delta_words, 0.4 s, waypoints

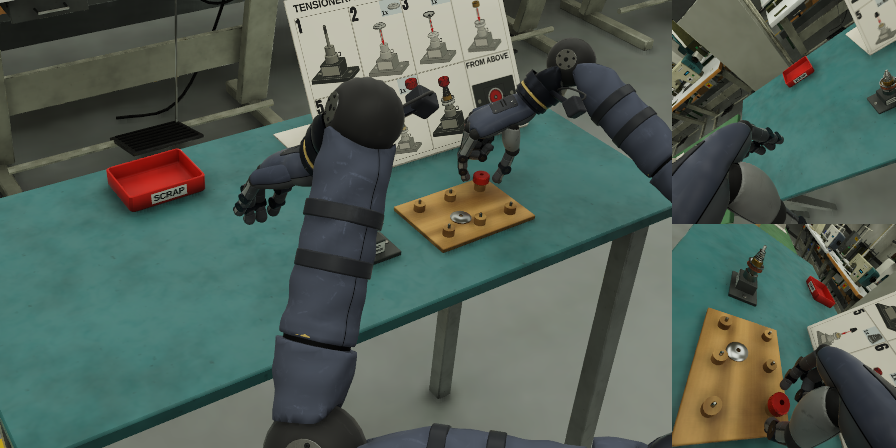R 254 815 1296, -8 100 -3, -99 -8 -9, 22, tips 15 21 124, 16 72 125, 6 44 74, -10 40 66, -21 39 60. L -22 624 865, 0 100 0, 67 0 -74, 96, tips 15 12 123, 21 -106 124, 4 -106 125, -13 -107 122, -28 -104 102. Base. Camera 852, 1 58 82, 100 -3 0

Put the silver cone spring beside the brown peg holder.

R left 3 up 53 near 3 cw 4 close 1t500500500i500500500m500500500l500500500 L right 0
